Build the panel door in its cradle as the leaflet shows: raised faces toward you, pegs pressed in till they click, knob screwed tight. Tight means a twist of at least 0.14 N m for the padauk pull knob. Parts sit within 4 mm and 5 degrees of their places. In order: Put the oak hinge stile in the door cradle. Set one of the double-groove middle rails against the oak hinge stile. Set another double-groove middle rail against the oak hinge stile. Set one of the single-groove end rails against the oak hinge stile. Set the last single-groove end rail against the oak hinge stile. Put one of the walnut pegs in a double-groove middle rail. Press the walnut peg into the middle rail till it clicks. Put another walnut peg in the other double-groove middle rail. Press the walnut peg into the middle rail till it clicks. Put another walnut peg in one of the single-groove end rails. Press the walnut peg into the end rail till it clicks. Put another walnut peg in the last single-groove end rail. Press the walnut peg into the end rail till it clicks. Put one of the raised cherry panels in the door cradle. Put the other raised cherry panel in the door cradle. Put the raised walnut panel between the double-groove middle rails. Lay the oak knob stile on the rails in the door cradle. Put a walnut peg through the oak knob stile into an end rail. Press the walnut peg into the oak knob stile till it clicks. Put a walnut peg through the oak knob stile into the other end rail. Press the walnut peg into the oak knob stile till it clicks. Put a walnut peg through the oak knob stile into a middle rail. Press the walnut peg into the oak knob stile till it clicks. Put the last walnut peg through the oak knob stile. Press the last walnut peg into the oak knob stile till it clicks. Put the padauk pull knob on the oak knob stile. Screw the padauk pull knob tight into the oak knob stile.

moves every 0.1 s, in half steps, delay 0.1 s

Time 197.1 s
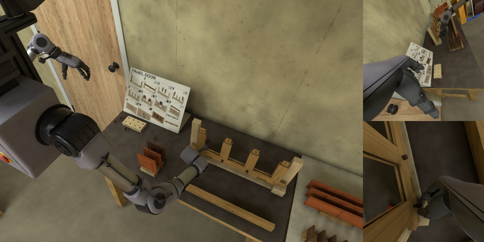C548 R531768435499548588537582456003t514534625i521559626m505545563r488543556l472540551e482699338 L368691497499600500400499493096t515512623i526395624m505394625r484394622l460398603e296687455

R495498484t501506500i500496499
R497498488t501507500i500498500
Rt500506500l500500502
R500500502t500505500
R504502506t500505500
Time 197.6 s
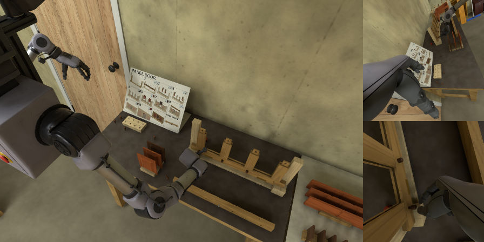C548 R530768431499548588537582456000t515538625i522560626m505544574r489540566l473537559e482698335 L369691497499600500400499493096t515512623i526395624m505394625r484394622l460398603e296687455

R505500510t500505498i499493498
R505500512t501510495i499486495m500500497r500501498l500501498
R505500514t500501500i500497500m500500501r500501500l500500501
R505500514t500497501m500500501l500500501
R507498516t502503499i500497499m500500501r500499500l500500501
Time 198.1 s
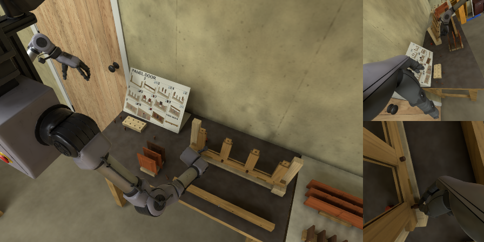C548 R531768433499548588537582456000t514544623i521554624m505544573r489540565l473538558e482699337 L368691497499600500400499493096t515512623i526395624m505394625r484394622l460398603e296687455

R509498517t502505498i499494497m500500497r500500498l500500498
R511498519t503507498i499492497r500500497
R511496523t504505499i500494498m500500497r500500497l500500497
R511496525m500500497r500500497
Rl500501498
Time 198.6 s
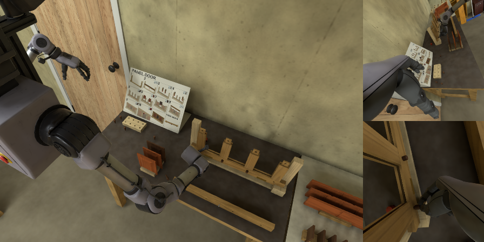C548 R532769435499549587537582455000t510546623i521554624m505544571r489540563l473538557e482699340 L368691496499600500400499493096t515512623i526395624m505394625r484394622l460398603e296687455

R509494525
hold
hold
R503494510
R500494504i500496499
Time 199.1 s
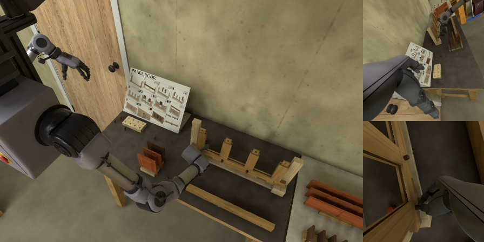C548 R532769436499549587537581455000t510546623i521553624m505544569r489540561l473538556e482699341 L368691496499600500400499493096t515512623i526395624m505394625r484394622l460398603e296687455

R494492492504500502500t505499500i500499499m500500501r500500501l500500501
R489488479506500506500t504495501i500500501m500500504r500500504l500499503
R488480471507502512500t502488502i500505501m500500505r500500505l500499504
R488474467511502519500t502486501i501509501
R492464471517500525500t500486500i501511500m500500502r500500502
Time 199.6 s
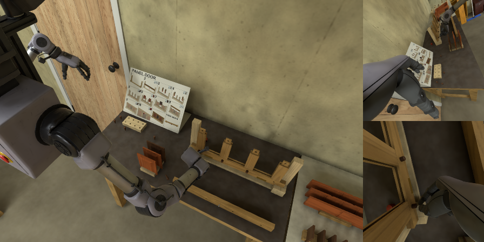C548 R530766432497545589532585458000t514541624i521555625m505543572r489540564l473538558e483697335 L368691497499600500400499493096t515512623i526395624m505394625r484394622l460398603e296687455

R493460478518500531500t500491500
R495458478520500533500
R495458480522498531500
R495456480524498533500
R495456480524500533500
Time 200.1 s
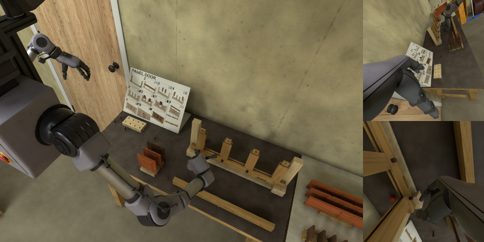C548 R527754426488527595507596473012t515527624i522566625m505543574r489540566l473538560e487691325 L368691497499600500400499493096t515512623i526395624m505394625r484394622l460398603e296687455

R493456478524498533500
R493456478526498532500
R493452480530498534500
R493452480532498534500
R493452478532498534500
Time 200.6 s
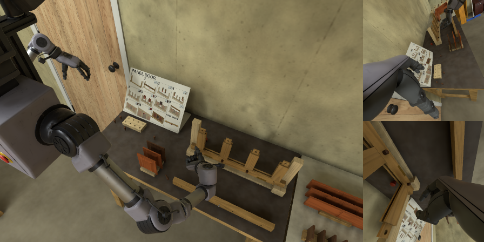C548 R526741420482500598477597496012t515527624i522566625m505543574r489540566l473538560e488687319 L369691497499600500400499493096t515512623i526395624m505394625r484394622l460398603e296687455

R491456479534498536500
R491460481538500536500
R493466484542502535500
R493472486542502535500
R493476490544502535500
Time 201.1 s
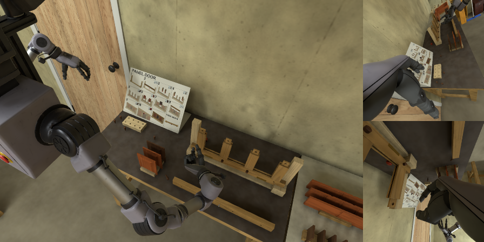C548 R524727414488462592447581526012t515527624i522566625m505543574r489540566l473538560e484690319 L369691497499600500400499493096t515512623i526395624m505394625r484394622l460398603e296687455

R492476492544502535500
R490476491544502535500
R491474489544502535500
R490476491544504535500
R492474492544506535500
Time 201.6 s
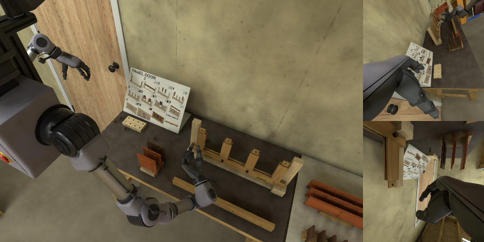C548 R523719410508428569427543553012t515527624i522566625m505543574r489540566l473538560e476700329 L369691497499600500400499493096t515512623i526395624m505394625r484394622l460398603e296687455

R490474493544508535500
R490472493542512533500
R490472493542514533500
R492472492542514535500
R492470494542514535500
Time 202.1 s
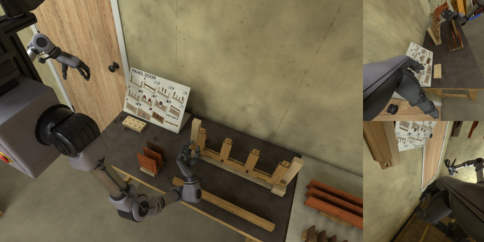C548 R522711407538414534427494568012t515527624i522566625m505543574r489540566l473538560e465707336 L368691497499600500400499493096t515512623i526395624m505394625r484394622l460398603e296687455

R490470493540516532500
R490468491540516532500
R492468492538516534500
R494468494536518536500
R492466494534520536500
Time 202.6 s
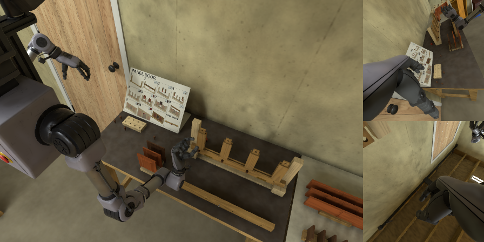C548 R521702403569429491449443564012t515527624i522566625m505543574r489540566l473538560e448713337 L369691497499600500400499493096t515512623i526395624m505394625r484394622l460398603e296687455

R492466494530520538500
R494466492528520538500
R494466492530520538500
R494464492530520540500
R496466492528520538500
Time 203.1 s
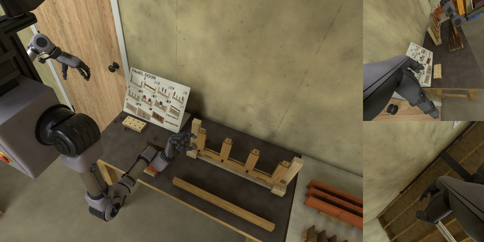C548 R520695400583460462483416551012t515527624i522566625m505543574r489540566l473538560e437714339 L369691497499600500400499493096t515512623i526395624m505394625r484394622l460398603e296687455

R496468492526518534500
R498472494522516529500
R498480494515510521500
R500488496507506510500
R500496498504504504500
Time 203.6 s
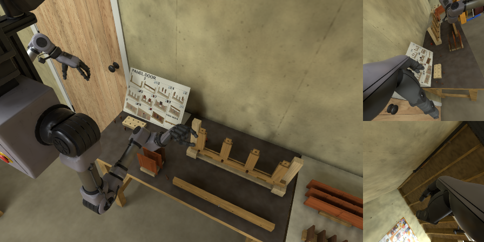C548 R519688397582497443517406530012t515527624i522566625m505543574r489540566l473538560e430715346 L369691497499600500400499493096t515512623i526395624m505394625r484394622l460398603e296687455

hold
hold
R500500500
B500501500
B502507500
B506519500
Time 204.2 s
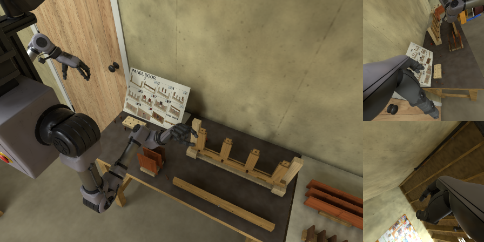C548 R519688397582498442519406529012t515527624i522566625m505543574r489540566l473538560e430715346 L368691497499600500400499493096t515512623i526395624m505394625r484394622l460398603e296687455

B510533500
B514544500
B516552500
B517556500
B517557500
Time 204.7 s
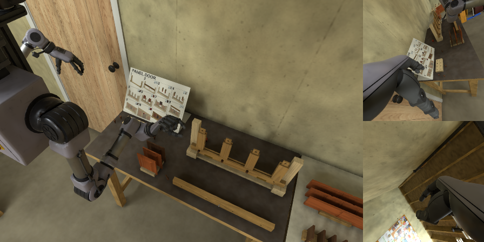C548 R503688412582498442518406529012t515527624i522566625m505543574r489540566l473538560e411715364 L352691512499600500400499493096t515512623i526395624m505394625r484394622l460398603e277687473

B516553500
B515549499
B512538499
B508526500
B504513500
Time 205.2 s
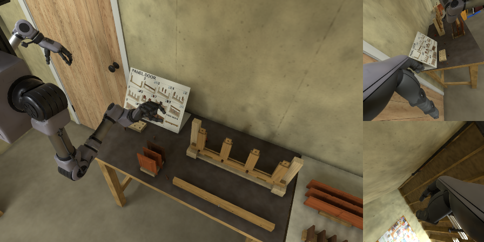C548 R483688430582499442519406529012t515527624i522566625m505543574r489540566l473538560e395715379 L333691530499600500400499493096t515512623i526395624m505394625r484394622l460398603e260687488

hold
hold
hold
hold
hold
